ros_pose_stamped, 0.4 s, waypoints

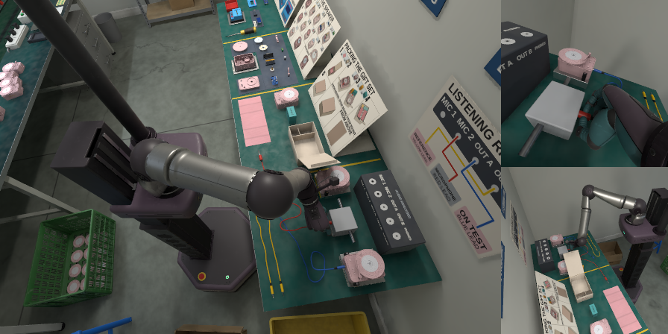R 572 -54 41, 37 5 -93, 14 -99 0, 2, tips 19 33 106, 18 57 108, 6 45 63, -10 43 56, -22 42 51. Base. Camera 402 -338 997, -12 49 -87, 99 4 -11
pose: {position: {x: 0.5721, y: -0.0544, z: 0.0412}, orientation: {x: -0.979, y: -0.070, z: -0.192, w: 0.013}}
gripper: {position: 0.0024}
thumb: {thumb_x: 0.0185, thumb_y: 0.0335, thumb_z: 0.1064}
index: {index_x: 0.0185, index_y: 0.0567, index_z: 0.1079}
middle: {middle_x: 0.0063, middle_y: 0.0451, middle_z: 0.0626}
ring: {ring_x: -0.0098, ring_y: 0.0430, ring_z: 0.0560}
little: {little_x: -0.0220, little_y: 0.0421, little_z: 0.0510}
base: {forward: 0.0000, left: 0.0000, turn_left: 0.000}

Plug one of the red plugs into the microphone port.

pose: {position: {x: 0.5731, y: -0.0541, z: 0.0406}, orientation: {x: -0.979, y: -0.069, z: -0.192, w: 0.013}}
gripper: {position: 0.0177}
thumb: {thumb_x: 0.0173, thumb_y: 0.0219, thumb_z: 0.1074}
index: {index_x: 0.0164, index_y: 0.0702, index_z: 0.1080}
middle: {middle_x: 0.0063, middle_y: 0.0441, middle_z: 0.0676}
ring: {ring_x: -0.0098, ring_y: 0.0410, ring_z: 0.0590}
little: {little_x: -0.0210, little_y: 0.0401, little_z: 0.0530}
